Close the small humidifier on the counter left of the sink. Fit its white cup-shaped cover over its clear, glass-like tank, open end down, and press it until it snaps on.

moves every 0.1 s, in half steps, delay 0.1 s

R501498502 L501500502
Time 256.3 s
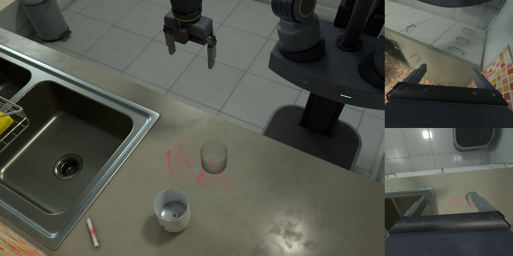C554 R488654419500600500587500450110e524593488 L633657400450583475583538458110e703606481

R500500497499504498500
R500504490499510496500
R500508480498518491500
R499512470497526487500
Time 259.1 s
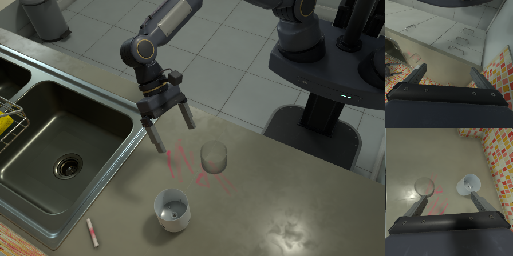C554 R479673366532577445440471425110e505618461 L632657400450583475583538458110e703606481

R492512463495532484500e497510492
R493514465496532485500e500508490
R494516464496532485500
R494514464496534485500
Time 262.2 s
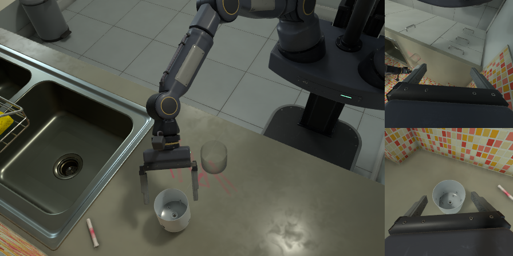C554 R474693331504563422400500495110e508635441 L632657400450583475583538458110e703606481

R503520475
R500512484
hold
hold
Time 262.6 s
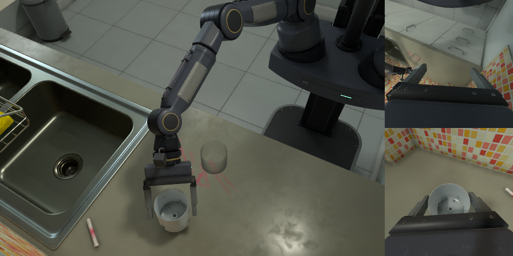C554 R474698326504563423400500495091e510640437 L633657400450583475583538458110e703606481

R501496502
hold
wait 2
R509486505504498505500
R521478507509494508500
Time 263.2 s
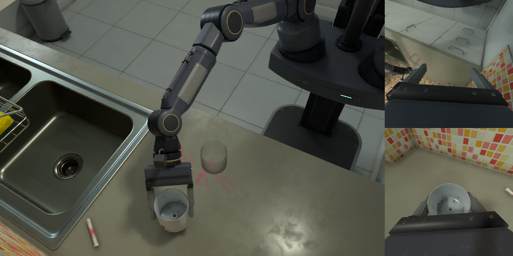C554 R475697326504564423400499494083e510639437 L632657400450583475583538458110e703606481

R537476512517488512500
R546484517524484517500
R549488517525484519500
R549492517525484519500
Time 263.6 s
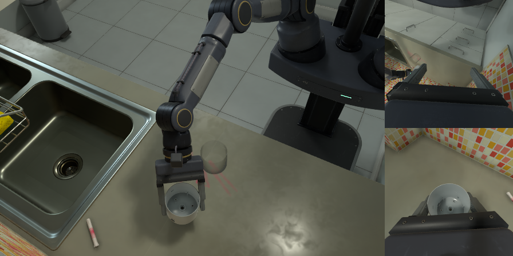C554 R482694328504574433402491484083e515632435 L633657400450583475583538458110e703606481

R549496517525482519500
R548496519525482519500
R550498519526482520500
R549498517526482520500
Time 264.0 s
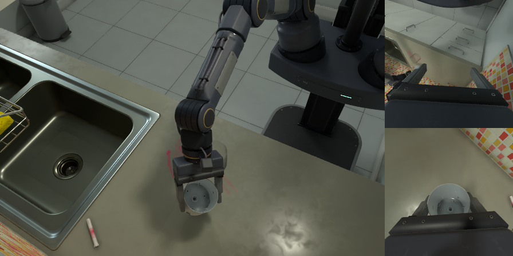C554 R494693332499587451408480467083e526624431 L633657400450583475583538458110e703606481

R548500519525484519500
R546500520523484520500
R548500519525482519500
R548502519525482519500
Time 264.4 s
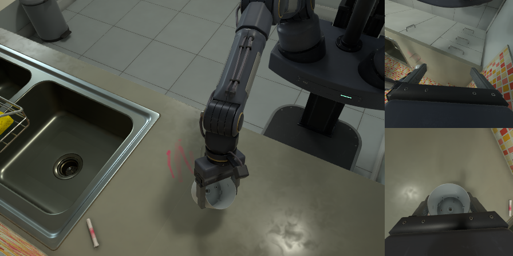C554 R503694336492593465415475453083e533621428 L633657400450583475583538458110e703606481

R548506519525482519500
R546506520525484519500
R546506520526484520500
R545508518526484520500
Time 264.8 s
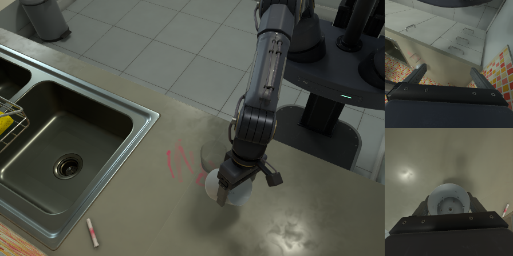C554 R515695340481597484427475436083e546620423 L633657400450583475583538458110e703606481

R545510518525482519500
R543510519523482520500
R546510520525482519500
R545512518525484519500
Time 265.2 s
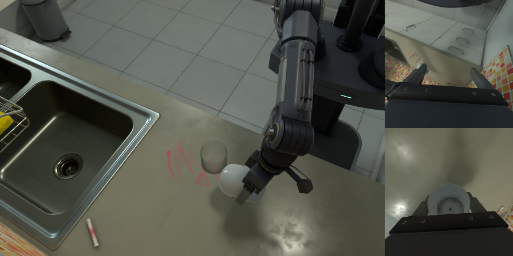C554 R525698343468595499441479422083e557622419 L633657400450583475583538458110e703606481

R544512517525484519500
R545514518525482519500
R545514518524482521500
R545514518524484521500
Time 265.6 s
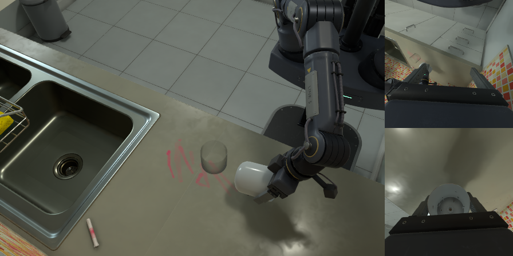C554 R535701347453588511454487412083e568627415 L633657400450583475583538458110e703606481

R542514515524484517500
R540516515522484516500e536532487
R530518512518488514500
R516518508510494510500
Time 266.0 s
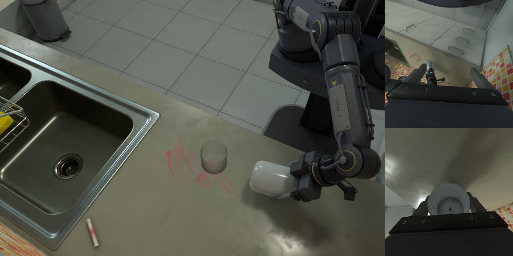C554 R543705349441579519465497406083e576634412 L633657400450583475583538458110e703606481

R507512505
hold
hold
hold
R500498503
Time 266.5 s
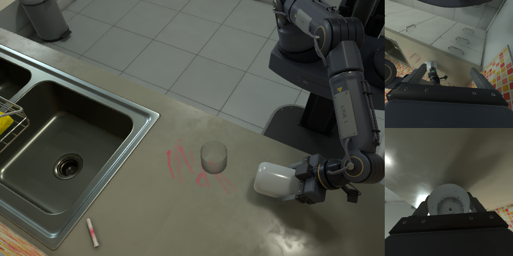C554 R544707349440577520466498406083e577636412 L633657400450583475583538458110e703606481

R500502503
R500506503499500498500
R500510503
R500508503
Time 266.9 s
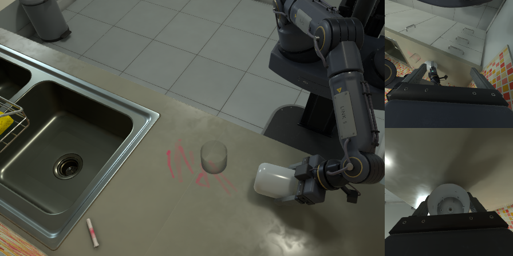C554 R544708349440578520466498406083e577636411 L633657400450583475583538458110e703606481

R500506503500500500527
hold
hold
hold
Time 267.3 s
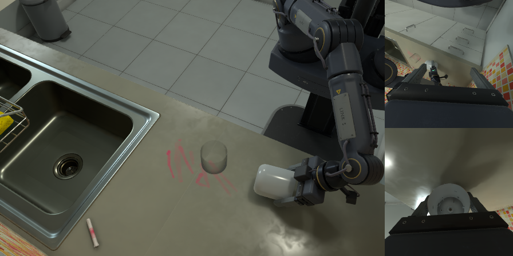C554 R544709349440578520466498406092e577636411 L633657400450583475583538458110e703606481

hold
hold
R500496503499500496500
R498492504496500488500
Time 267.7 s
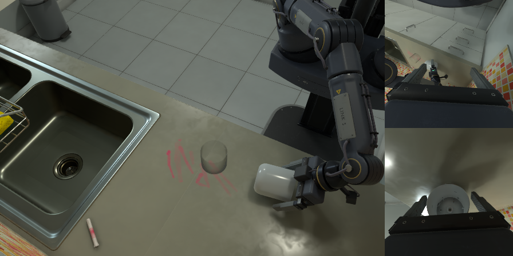C554 R544709349441578520466498406110e577636411 L633657400450583475583538458110e703606481

R498490504493500478500
R498490504491500469500
R497492502488500466500
R497492502487500464500
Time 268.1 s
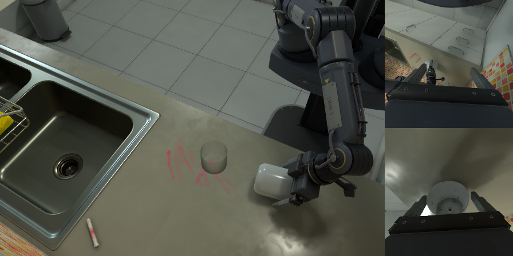C554 R544708349456588515466499406110e571630414 L633657400450583475583538458110e703606481

R498492504489500463500
R500492503489500463500
R500494503487500464500
R498494504487500464500
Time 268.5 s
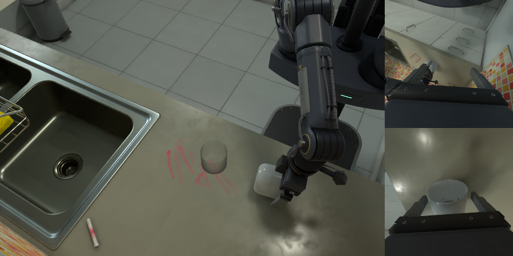C554 R544707350482598506466500406110e559622418 L633657400450583475583538458110e703606481

R498496504489500463500
R498496501489500463500
R498498501487500464500
R500500503487500464500
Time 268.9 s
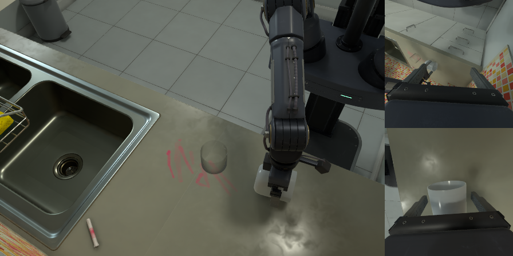C554 R543706350512599496466500406110e543619425 L633657400450583475583538458110e703606481

R500500503489500463500
R500502503490500465500
R497502502489500463500
R498502504487500464500
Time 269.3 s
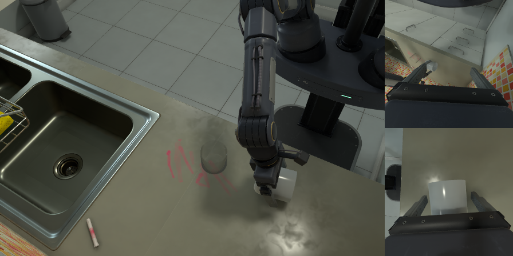C554 R543707350535593488466501406110e533621428 L633657400450583475583538458110e703606481

R500504503487500464500
R500506503489500463500
R497506502491500469464
R497506502493500478500
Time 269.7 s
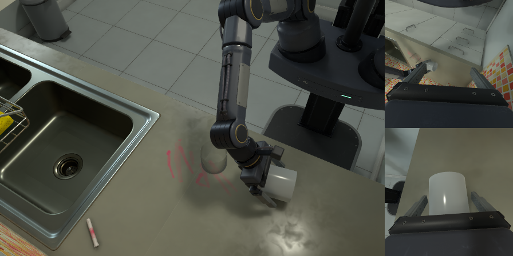C554 R543708350561577480466502406110e519631432 L633657400450583475583538458110e703606481

R501506502496500488500
hold
R501498502499500498500
hold
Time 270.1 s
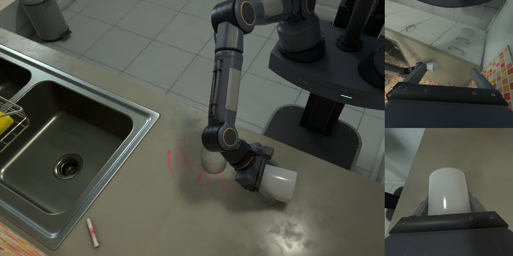C554 R543709350565573478466502406083e517633433 L633657400450583475583538458110e703606481

hold
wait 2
R501490502e497500502
R500482503501500502500e499494506
R497470505502500509500
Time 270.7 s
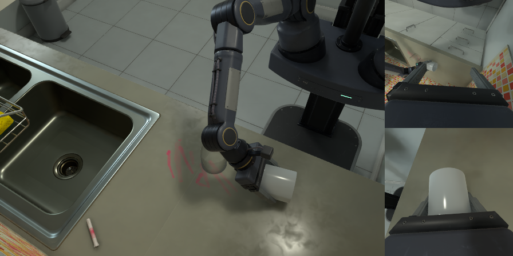C554 R543708350565573478467502406083e516633434 L633657400450583475583538458110e703606481

R494460505504498518500
R489456506508498527500
R483460508509498534500
R479460512508496537500
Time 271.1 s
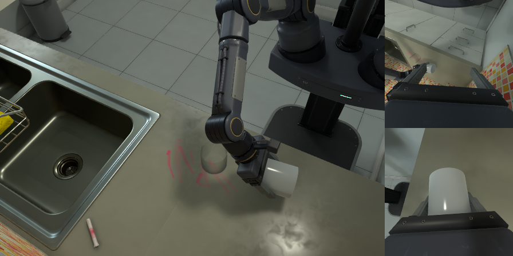C554 R541701351556581481467501406083e521626434 L633657400450583475583538458110e703606481

R476462514511496537500
R473462514511498537500
R471462515508498537500
R468464518508496537500
